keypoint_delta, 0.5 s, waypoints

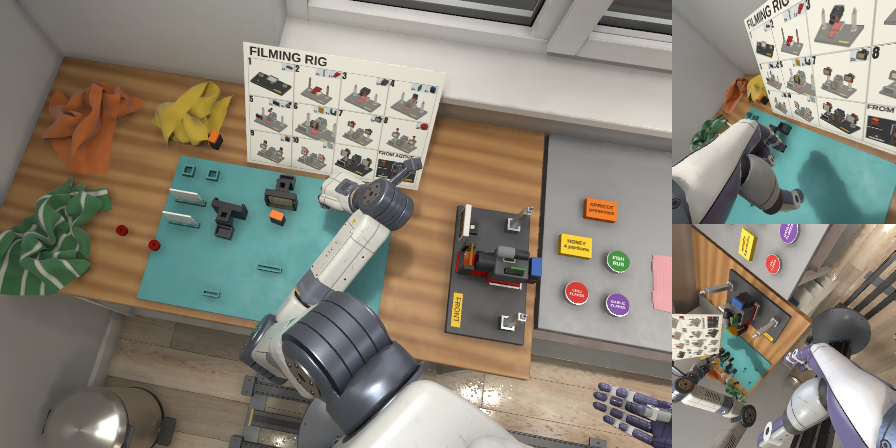R 455 861 -13, -94 -4 33, 4 97 24, 96, tips 15 -12 123, 21 106 124, 4 106 125, -13 107 122, -28 104 102. L 16 1003 382, 0 100 0, 74 0 -67, 40, tips 15 -9 124, 14 -85 126, 7 -44 74, -10 -40 66, -21 -39 59. Base. Camera 1139, 0 95 31, 100 0 0

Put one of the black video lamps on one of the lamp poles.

R500500500 L358527561518501530480500473t500500500i500500500m500500499r500500500l500500499
